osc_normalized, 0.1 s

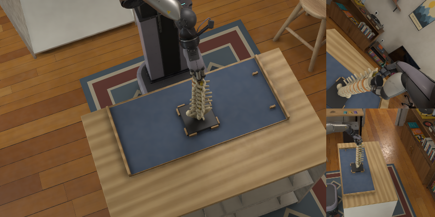R 475 -49 1166, -1 1 -100, 99 -10 -1, 23, tips 12 23 104, 20 57 105, 5 58 105, -9 36 47. Base. Camera 1182 -318 2475, -43 8 -90, 33 94 -7

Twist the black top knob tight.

[0.000, 0.000, 0.000, 0.000, 0.000, 0.000, 0.82, 0.000, 0.000, 0.000, 0.003, -0.007, -0.005, 0.000, 0.000, 0.000, 0.000, 0.000, 0.000, 0.000, 0.000, 0.000]
